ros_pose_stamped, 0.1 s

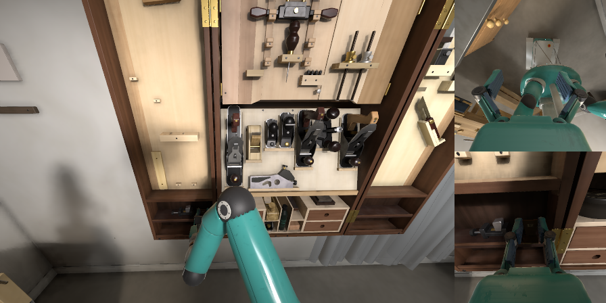R 550 -358 1006, 71 -70 0, -70 -71 0, 29. L 414 197 1230, 0 0 -100, 0 -100 0, 96. Camera 124 -67 1541, 63 -66 -42, -73 -69 0
right_pose: {position: {x: 0.5504, y: -0.3583, z: 1.0058}, orientation: {x: 0.655, y: -0.269, z: 0.653, w: 0.269}}
right_gripper: {position: 0.0286}
left_pose: {position: {x: 0.4145, y: 0.1971, z: 1.2301}, orientation: {x: -1.000, y: 0.000, z: 0.001, w: 0.000}}
left_gripper: {position: 0.0960}

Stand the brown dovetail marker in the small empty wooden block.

right_pose: {position: {x: 0.5323, y: -0.3401, z: 1.0101}, orientation: {x: 0.653, y: -0.271, z: 0.653, w: 0.271}}
right_gripper: {position: 0.0229}
left_pose: {position: {x: 0.4145, y: 0.1971, z: 1.2302}, orientation: {x: -1.000, y: 0.000, z: 0.000, w: 0.000}}
